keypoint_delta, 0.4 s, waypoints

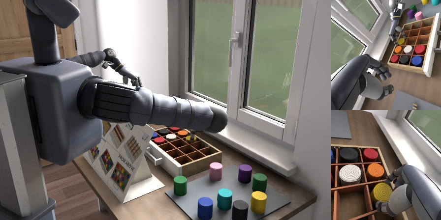R 114 681 1314, -25 97 4, 11 -2 99, 30, tips 15 15 125, 15 77 126, 7 44 63, -10 43 56, -22 41 51. L -171 510 1478, 9 100 -2, -97 9 22, 16, tips 15 -31 125, 24 -62 125, 7 -63 125, -10 -40 66, -21 -39 60. Camera 753, -1 38 93, 100 2 0

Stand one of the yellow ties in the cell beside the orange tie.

R500501500499500488501500511t500492500i500507500m500500500r500500499l501499501 L500500500505500499496501501t500500500i500500500m500499501r500500500l500500500
